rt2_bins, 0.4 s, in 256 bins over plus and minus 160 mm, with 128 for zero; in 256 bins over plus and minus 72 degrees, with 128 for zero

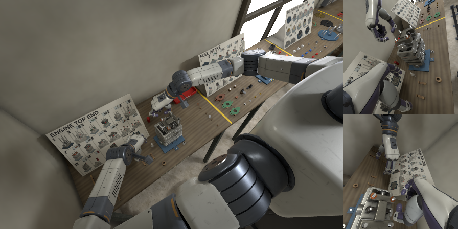R 491 127 236, 0 0 -100, 33 94 0, 14, tips 17 26 106, 18 67 108, 7 43 74, -10 40 66, -21 39 60. L 417 297 169, 0 0 -100, -67 74 0, 81, tips 15 2 124, 24 -95 125, 6 -95 125, -10 -40 66, -21 -39 59. Base. Camera 88 344 950, 44 -31 -84, -58 -82 0

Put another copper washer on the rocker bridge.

0 166 102 118 128 128 153 216 128 128 128 128 128 128 128 128 128 128 128 128 128 128 128 128 128 128 128 128 128 38 128 128 128 128 128 128 128 128 128 128 128 128 128 128 128 128 128 128
